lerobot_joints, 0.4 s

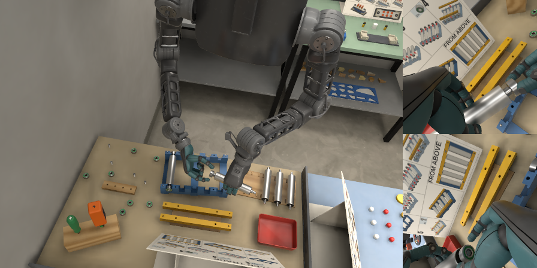R joints -25 15 -22 102 64 -32 62, 329 1 168, 14 99 -1, 60 -9 -80, 23, tips 15 20 124, 15 74 126, 6 43 72, -10 40 65. L joints -11 14 -31 117 -1 -80 25, 339 94 168, -28 3 -96, -95 16 28, 26, tips 15 -27 124, 21 -68 125, 4 -68 125, -12 -68 121. Torso joints 660. Base. Camera 981 114 1211, -61 -15 -78, -30 95 6
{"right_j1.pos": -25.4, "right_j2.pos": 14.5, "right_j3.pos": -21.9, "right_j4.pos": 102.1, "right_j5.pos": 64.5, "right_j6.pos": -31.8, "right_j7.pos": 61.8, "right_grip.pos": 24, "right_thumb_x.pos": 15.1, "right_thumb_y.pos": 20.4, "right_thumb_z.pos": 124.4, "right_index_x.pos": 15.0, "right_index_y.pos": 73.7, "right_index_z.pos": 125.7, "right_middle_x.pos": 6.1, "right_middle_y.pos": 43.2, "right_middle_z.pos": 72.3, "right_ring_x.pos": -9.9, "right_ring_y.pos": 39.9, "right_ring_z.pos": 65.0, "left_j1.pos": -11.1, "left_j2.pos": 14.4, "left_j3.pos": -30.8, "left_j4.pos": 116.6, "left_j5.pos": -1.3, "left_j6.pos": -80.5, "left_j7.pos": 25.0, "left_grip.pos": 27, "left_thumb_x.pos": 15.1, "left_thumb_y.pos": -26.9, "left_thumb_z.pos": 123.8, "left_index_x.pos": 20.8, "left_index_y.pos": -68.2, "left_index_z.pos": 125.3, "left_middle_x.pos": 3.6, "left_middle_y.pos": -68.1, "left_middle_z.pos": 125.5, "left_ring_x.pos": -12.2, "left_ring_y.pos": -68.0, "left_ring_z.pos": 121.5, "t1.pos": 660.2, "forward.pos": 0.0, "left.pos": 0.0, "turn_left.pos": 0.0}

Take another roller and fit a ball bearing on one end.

{"right_j1.pos": -29.0, "right_j2.pos": 23.8, "right_j3.pos": -17.8, "right_j4.pos": 109.0, "right_j5.pos": 56.4, "right_j6.pos": -35.4, "right_j7.pos": 62.5, "right_grip.pos": 23, "right_thumb_x.pos": 14.8, "right_thumb_y.pos": 20.8, "right_thumb_z.pos": 124.4, "right_index_x.pos": 15.1, "right_index_y.pos": 74.2, "right_index_z.pos": 125.8, "right_middle_x.pos": 5.8, "right_middle_y.pos": 43.2, "right_middle_z.pos": 73.9, "right_ring_x.pos": -10.0, "right_ring_y.pos": 39.9, "right_ring_z.pos": 65.5, "left_j1.pos": -10.7, "left_j2.pos": 15.2, "left_j3.pos": -30.9, "left_j4.pos": 116.7, "left_j5.pos": 0.0, "left_j6.pos": -80.1, "left_j7.pos": 23.4, "left_grip.pos": 12, "left_thumb_x.pos": 14.9, "left_thumb_y.pos": -47.9, "left_thumb_z.pos": 116.9, "left_index_x.pos": 20.5, "left_index_y.pos": -55.6, "left_index_z.pos": 122.1, "left_middle_x.pos": 4.3, "left_middle_y.pos": -60.4, "left_middle_z.pos": 123.2, "left_ring_x.pos": -12.0, "left_ring_y.pos": -65.9, "left_ring_z.pos": 120.5, "t1.pos": 660.2, "forward.pos": 0.0, "left.pos": 0.0, "turn_left.pos": 0.0}
